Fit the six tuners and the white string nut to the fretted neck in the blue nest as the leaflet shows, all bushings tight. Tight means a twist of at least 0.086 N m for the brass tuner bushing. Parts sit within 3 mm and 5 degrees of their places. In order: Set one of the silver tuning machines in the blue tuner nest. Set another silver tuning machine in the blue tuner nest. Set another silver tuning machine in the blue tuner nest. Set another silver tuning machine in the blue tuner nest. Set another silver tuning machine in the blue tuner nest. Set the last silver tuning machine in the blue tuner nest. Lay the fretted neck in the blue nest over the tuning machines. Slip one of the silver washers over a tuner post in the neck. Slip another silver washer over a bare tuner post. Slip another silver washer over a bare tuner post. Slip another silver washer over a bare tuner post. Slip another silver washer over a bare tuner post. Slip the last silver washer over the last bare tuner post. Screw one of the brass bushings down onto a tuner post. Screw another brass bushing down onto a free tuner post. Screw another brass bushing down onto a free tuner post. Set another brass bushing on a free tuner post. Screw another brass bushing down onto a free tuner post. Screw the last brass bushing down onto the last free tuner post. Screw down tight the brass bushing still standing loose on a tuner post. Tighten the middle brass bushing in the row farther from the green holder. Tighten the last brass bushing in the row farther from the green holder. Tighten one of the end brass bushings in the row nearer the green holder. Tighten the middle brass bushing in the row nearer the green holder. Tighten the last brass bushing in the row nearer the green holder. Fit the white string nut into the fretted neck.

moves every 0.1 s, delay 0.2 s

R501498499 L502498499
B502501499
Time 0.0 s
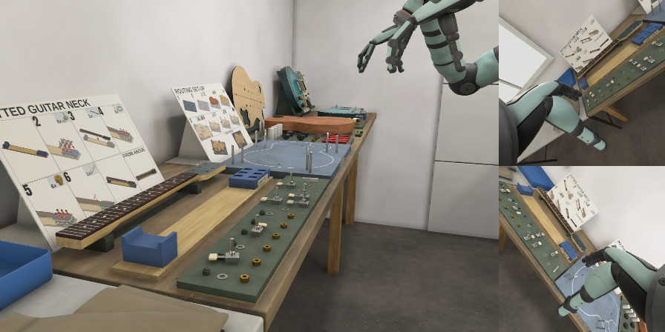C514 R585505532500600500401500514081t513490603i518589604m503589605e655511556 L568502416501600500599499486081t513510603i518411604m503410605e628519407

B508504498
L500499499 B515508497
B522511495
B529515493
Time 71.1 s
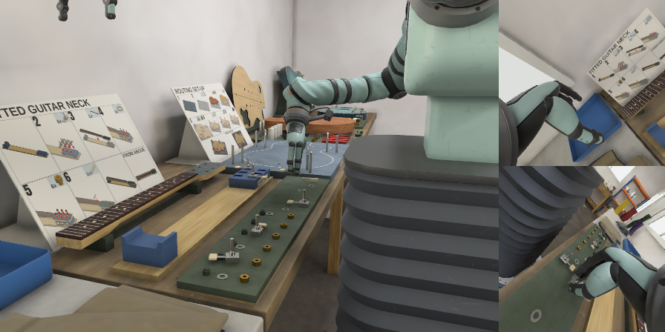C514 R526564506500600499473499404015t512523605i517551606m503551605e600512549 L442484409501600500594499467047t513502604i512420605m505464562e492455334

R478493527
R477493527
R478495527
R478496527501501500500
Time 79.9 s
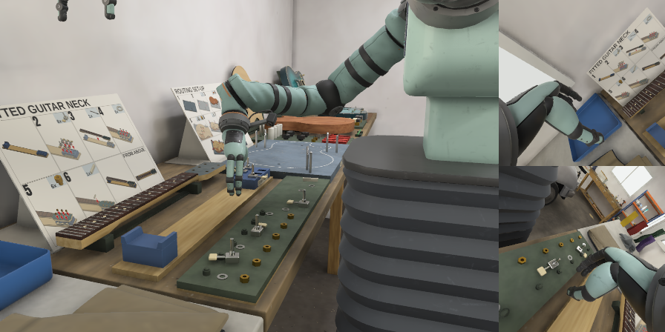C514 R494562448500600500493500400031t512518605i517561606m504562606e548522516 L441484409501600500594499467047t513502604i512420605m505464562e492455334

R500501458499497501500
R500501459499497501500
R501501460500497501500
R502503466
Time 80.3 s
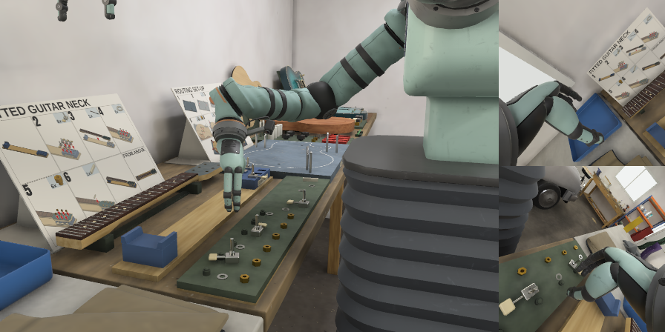C514 R493563429501600500498500400032t512517605i518562606m504562606e542522503 L441484409501600500594499467047t513502604i512420605m505464562e492455334

R501507474500498501500
R501511483
R502514492
R502514497
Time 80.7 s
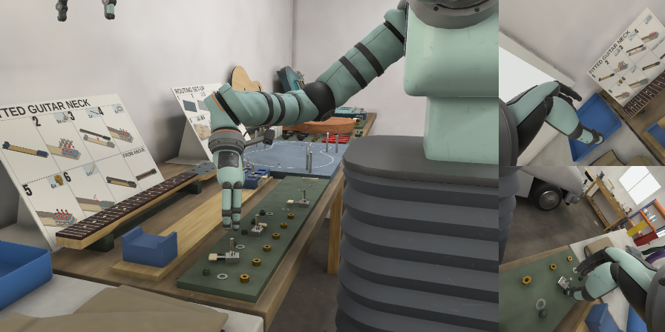C514 R493566415500600500502500400032t512517605i518562606m504562606e539522492 L441484409501600500594499467047t513502604i512420605m505464562e492455334

R501512500
R501508501 L502498501
R502504501
hold
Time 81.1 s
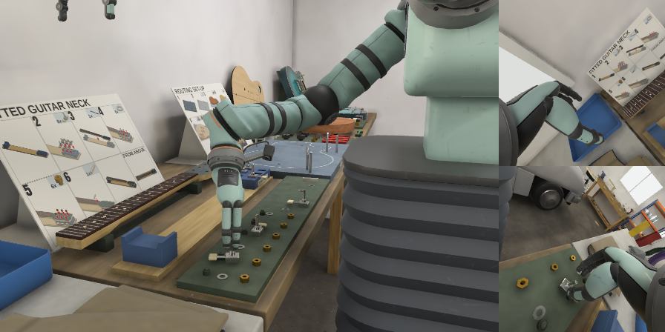C514 R493573414500600500502500400032t512517605i518562606m504562606e541524490 L441484409501600500594499467047t513502604i512420605m505464562e492455334

hold
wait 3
R501498502
hold
hold
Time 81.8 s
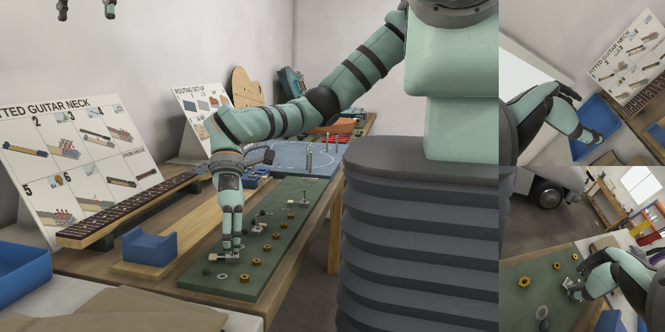C514 R493574414500600500502500400032t512517605i518562606m504562606e541524490 L441484409501600500594499467047t513502604i512420605m505464562e492455334

hold
R502500500
R502501500
R501502501
R501504501t501501500i500499500m500499500
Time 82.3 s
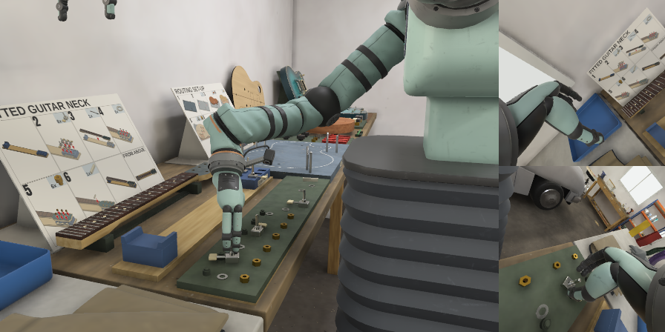C514 R493574414500600500502500400032t512517605i518562606m504562606e541524490 L441484409501600500594499467047t513502604i512420605m505464562e492455334

R502505500
R502506500
R501506500
R501505500
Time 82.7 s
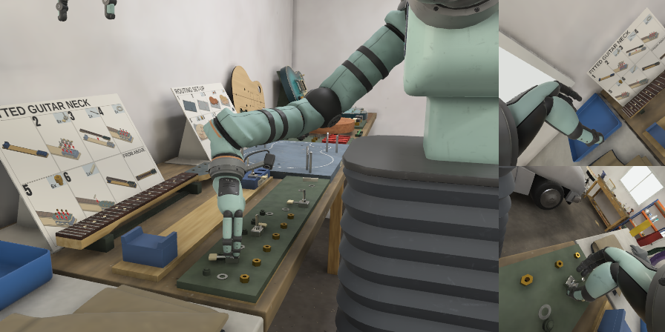C514 R493577414500600500502500400031t513517605i517561606m504561606e542525489 L441484409501600500594499467047t513502604i512420605m505464562e492455334

R501503501e498497500
R501501501e496495502
hold
hold
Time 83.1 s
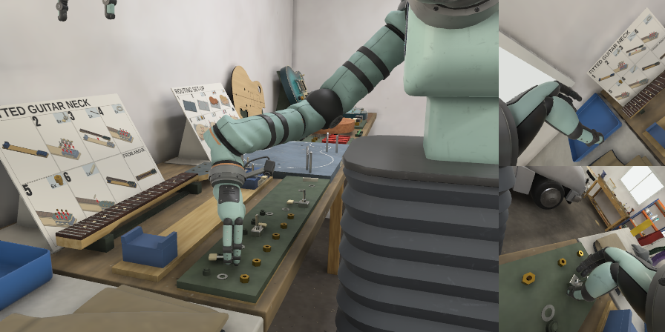C514 R493579414500600500502500400031t513518605i517561606m504561606e541524489 L441484409501600500594499467047t513502604i512420605m505464562e492455334

hold
Rt500506500i500493500m500494500
hold
Rt500506500i500492500m500494500
Rt500505499i500492499m500494499
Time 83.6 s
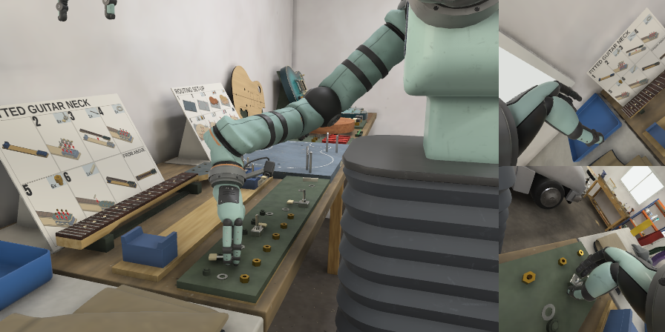C514 R493579414500600500502500400023t513521605i517556606m504557606e541524489 L442484409501600500594499467047t513502604i512420605m505464562e492455334

Rt500505499i500492499m500494499
Rt500500499i500498499m500494500
Rt500505499i500496499m499500500
Rt501512497i500493498m500499499
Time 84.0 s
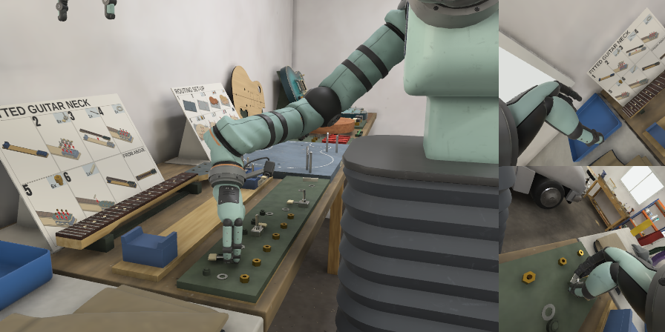C514 R493579414500600500502500400017t513522605i518552606m504552606e541524489 L441484409501600500594499467047t513502604i512420605m505464562e492455334

Rt502519495i499489497m500497498
Ri499488496m500495498
Ri499487495m500494497
hold
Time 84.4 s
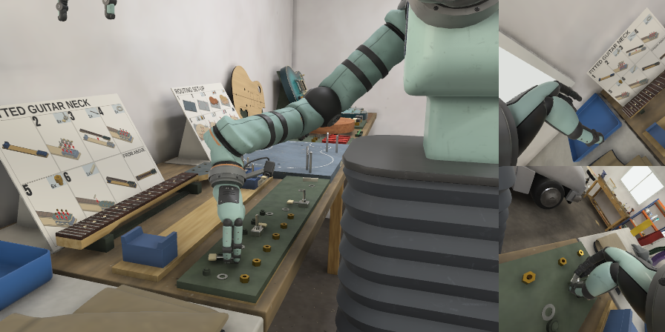C514 R493579414500600500502500400015t513524604i517552606m504552605e541524489 L441484409501600500594499467047t513502604i512420605m505464562e492455334

R501495501t502517494
R502489501m500495498
R502484500
R501480501
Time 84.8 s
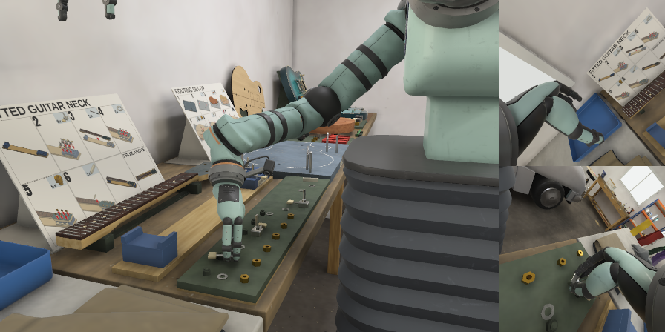C514 R493577414500600500502500400015t513524604i517551606m503552605e541524490 L441484409501600500594499467047t513502604i512420605m505464562e492455334

R501476504
R501477509500501500500
R501482515
R501487523500502499500
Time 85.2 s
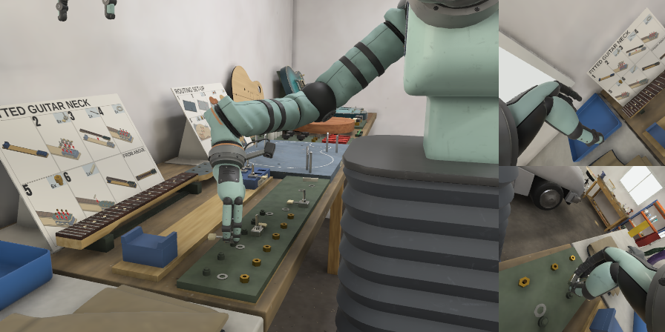C514 R493568416500600500501500400015t513524604i517551606m503552605e539521494 L441484409501600500594499467047t513502604i512420605m505464562e492455334

R501491530500503500500
R502493534499503500500
R501495536499503500500
R501496537500503500500
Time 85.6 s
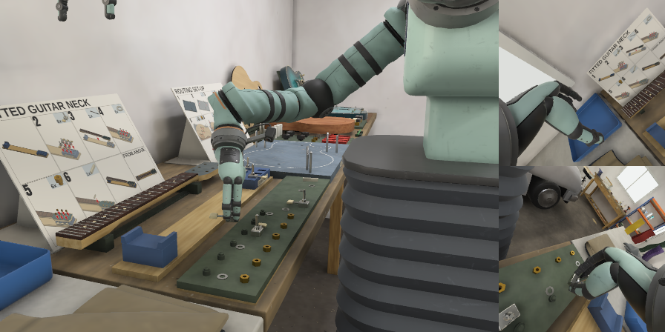C514 R493564428500600499497499400015t513524604i517551606m503552605e541520505 L441484409501600500594499467047t513502604i512420605m505464562e492455334

R502496538501503499500
R501496538500503499500
R501496537500503500500
R501495537500503500500
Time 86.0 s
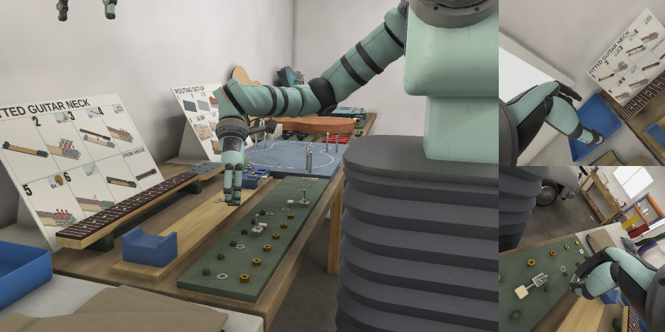C514 R493563445500600499492499400015t513524604i517551606m503552605e547519518 L441484409501600500594499467047t513502604i512420605m505464562e492455334

R501496537500503500500
R501496537500503500500
R501495537500503500500
R501495537500503500500
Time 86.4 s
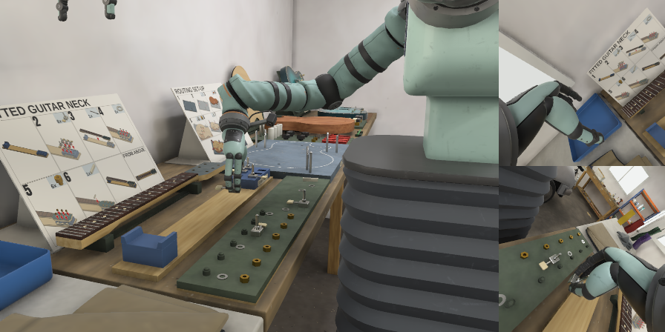C514 R493562461499600499487499401015t513524604i517551606m503552605e553517528 L442484409501600500594499467047t513502604i512420605m505464562e492455333

R501497537500503500500
R501498537500503500500e513497513
R501498536500503500500
R501499535500503500500
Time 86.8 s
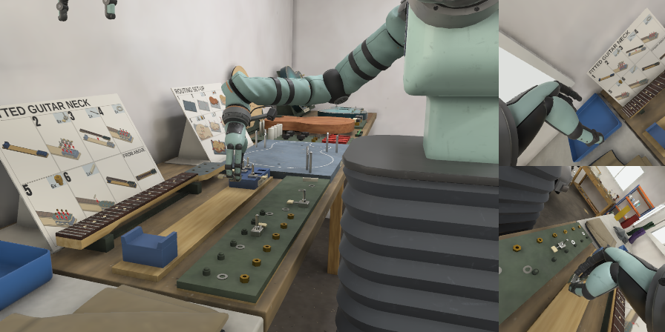C514 R493560478499600498483498402015t513524604i517551606m503552605e559515536 L442484409501600500594499467047t513502604i512420605m505464562e492455333

R501499537501503500500
R501499537501503500500
R501499537500503500500
R501499537500503500500
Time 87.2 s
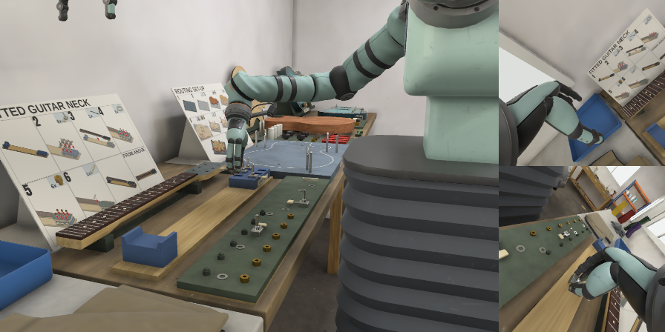C514 R493561494499600499478499402015t513524604i517551606m503552605e565512541 L442484409501600500594499467047t513502604i512420605m505464562e492455334

R501499537500503500500
R501499537500503500500
R501500536500503500500
R501500536501504500500
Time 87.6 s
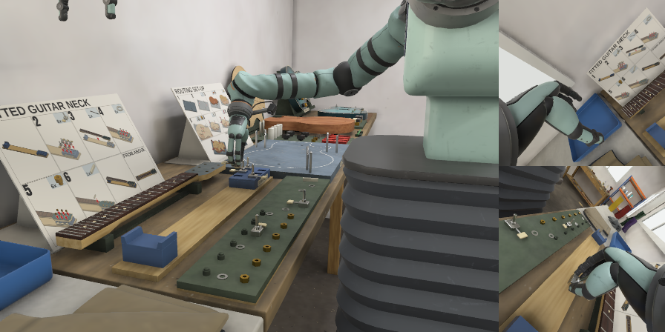C514 R492561511499600498474498404015t513524604i517551606m503552605e568509545 L442484409501600500594499467047t513502604i512420605m505464562e492455334

R501500536501504500500
R501501533t501517495
R501504528500502500500
R501509520
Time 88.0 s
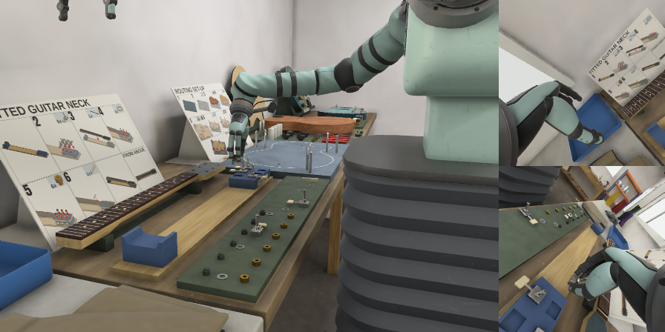C514 R492562527499600498469498405015t513524604i517551606m503552605e570507547 L442484409501600500594499467047t513502604i512420605m505464562e492455334

R500513512501502500500
R500515505
R501515501
R501513500
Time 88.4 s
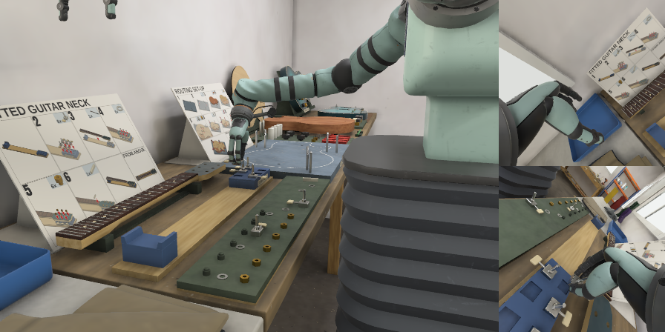C514 R492568533499600498467498406015t512524604i517551606m503552605e568509545 L442484409501600500594499467047t513502604i512420605m505464562e492455334

R501509499
R501505499
R501502499
R501500499
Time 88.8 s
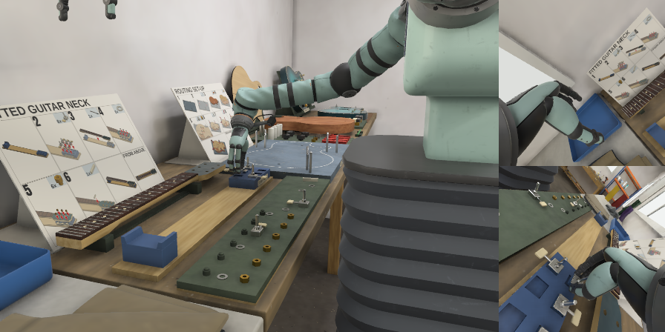C514 R492573533499600498467498406015t512524604i517551606m503552605e567511543 L442484409501600500594499467047t513502604i512420605m505464562e492455334

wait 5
R501498499
hold
hold
R501499499
hold
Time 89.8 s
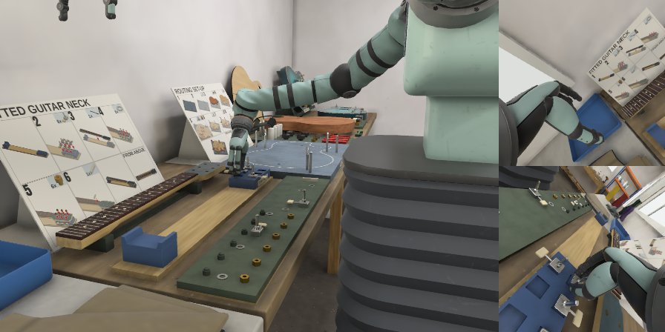C514 R492573533499600499467498406015t512524604i517551606m503552605e567511543 L442484409501600500594499467047t513502604i512420605m505464562e492455334

hold
R501499499499500501500
hold
R502498499
hold
R501498499
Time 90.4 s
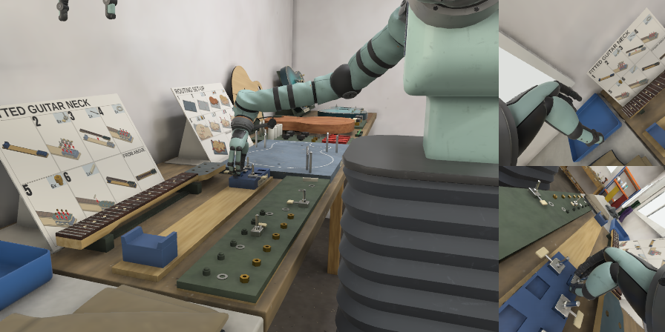C514 R492574533498600498467497406015t512524604i517551606m503552605e567512543 L442484409501600500594499467047t513502604i512420605m505464562e492455334

hold
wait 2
R501499500500501500500
hold
R501499500t503518495
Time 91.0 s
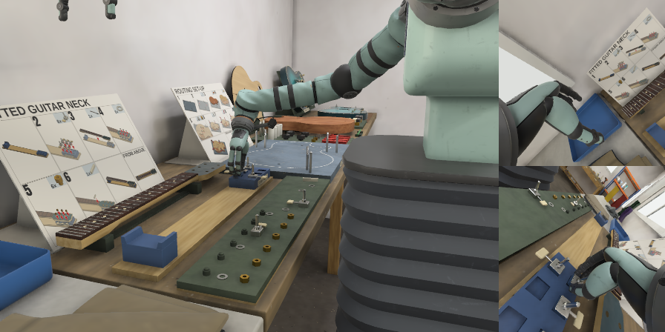C514 R492574533498600498466497406015t512524604i517551606m503552605e568512543 L442484409501600500594499467047t513502604i512420605m505464562e492455334

R501500500
R501500499
R501500499
hold
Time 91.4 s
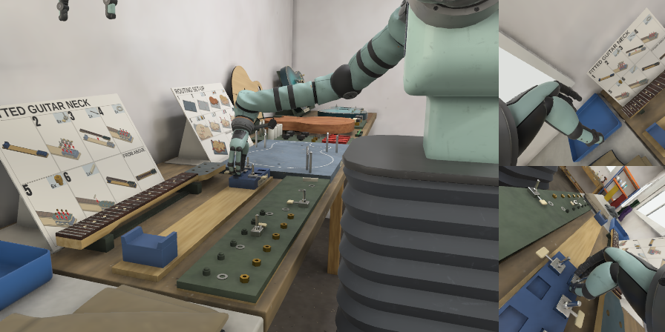C514 R492574533498600498466497406015t513524605i517551606m503552605e568512543 L442484409501600500594499467047t513502604i512420605m505464562e492455334

R501499500
hold
hold
Rt501514496i500491497m501497499
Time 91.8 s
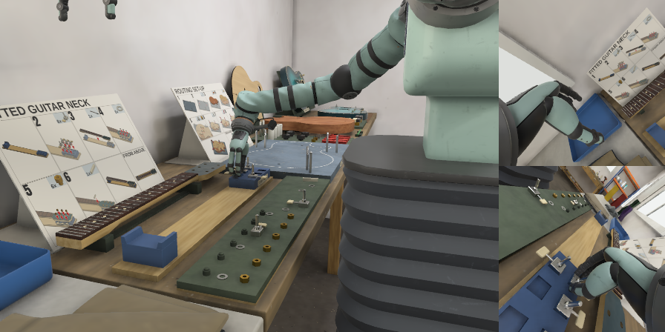C514 R492574533498600498466497406015t513524605i517551606m503552605e567512542 L442484409501600500594499467047t513502604i512420605m505464562e492455334

Rt500505499i500497499m500499500
Rt500499500i500501500m500501500
Rt500499500
Rt500498500i500502500m500502500
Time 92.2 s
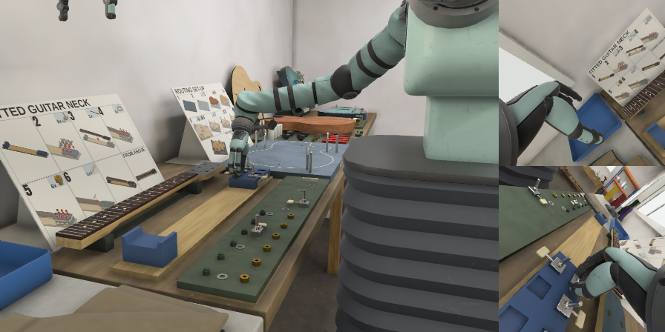C514 R492574533498600498466497406017t512523605i518552606m503553605e567512542 L442484409501600500594499467047t513502604i512420605m505464562e492455334

Rt500498500i500502500m500502500
Rt501496500i500506500m500505500
Rt500497500
Rt500499500
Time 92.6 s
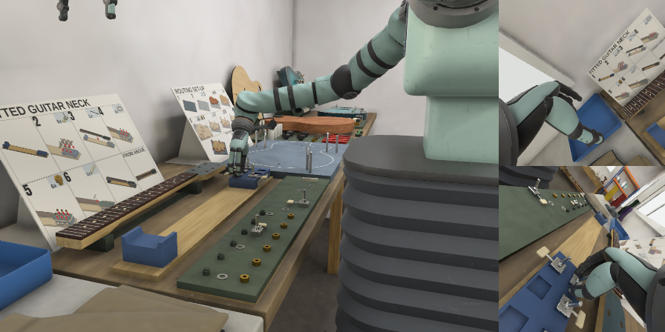C514 R492574533498600498466497406022t512520605i518555606m503555605e567512542 L442484409501600500594499467047t513502604i512420605m505464562e492455334

Rt500501500
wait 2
R501497499
R501495499
R501490499
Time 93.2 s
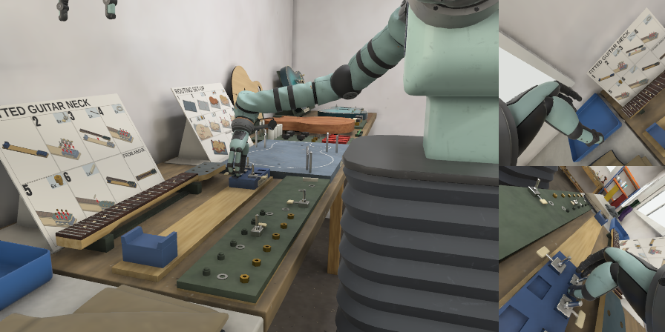C514 R492574533498600498466497406026t513520605i518559606m503558605e567512543 L442484409501600500594499467047t513502604i512420605m505464562e492455334

R501485499m500501500
R503481498500500499500
R505478495t500499500i500501500m500502500
R509480489501500500500m500501500
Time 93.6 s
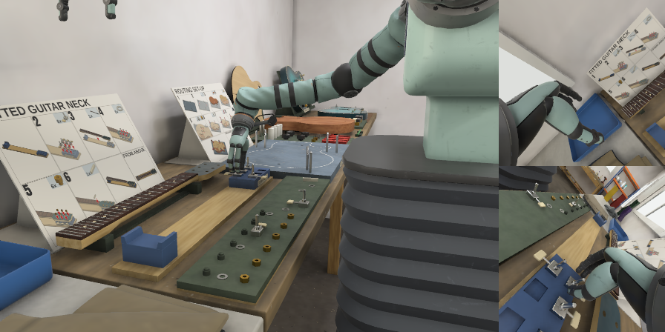C514 R492570533499600498466498406026t513520605i518559606m503559605e569510545 L442484409501600500594499467047t513502604i512420605m505464562e492455334

R515484482m500501500
R521488475t500499500i500501500
R525492470500499499500t500499500m500501500
R528496466t500498500i500501500
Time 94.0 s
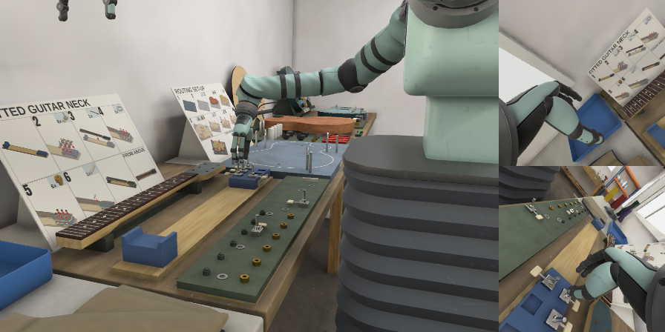C514 R497562527499600499466499406028t513519605i518560606m503560605e577508549 L442484409501600500594499467047t513502604i512420605m505464562e492455334

R529498465
R528499465i500501500m500501500
R528500466
R528501466499499500500
